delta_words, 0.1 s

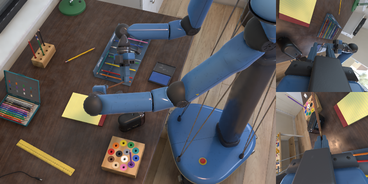R -88 1213 929, 3 65 -76, -77 50 39, 6. L -169 1141 808, 7 67 74, -4 -74 67, 32. Base. Camera 1357, -2 82 58, 100 2 0

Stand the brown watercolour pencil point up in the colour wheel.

R left 1 down 1 away 2 tipaway 1 ccw 1 tipleft 2 close 6 L right 2 down 9 away 17 tipaway 1 ccw 2 tipright 5 B500500500
